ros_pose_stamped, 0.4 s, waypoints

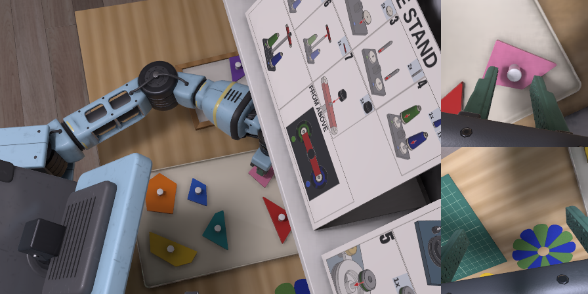R 461 -166 286, 0 0 -100, 0 100 0, 110. L 655 285 49, 0 0 -100, 56 83 0, 38. Base. Camera 453 -277 1399, 6 41 -91, 100 -1 6
right_pose: {position: {x: 0.4611, y: -0.1664, z: 0.2862}, orientation: {x: 0.000, y: 1.000, z: 0.001, w: 0.001}}
right_gripper: {position: 0.1100}
left_pose: {position: {x: 0.6546, y: 0.2849, z: 0.0492}, orientation: {x: -0.294, y: -0.956, z: 0.001, w: 0.001}}
left_gripper: {position: 0.0375}
base: {forward: 0.0000, left: 0.0000, turn_left: 0.000}

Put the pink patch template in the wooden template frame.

right_pose: {position: {x: 0.4613, y: -0.1661, z: 0.2861}, orientation: {x: 0.000, y: 1.000, z: 0.001, w: 0.001}}
left_pose: {position: {x: 0.6547, y: 0.2847, z: 0.0269}, orientation: {x: -0.294, y: -0.956, z: 0.001, w: 0.001}}
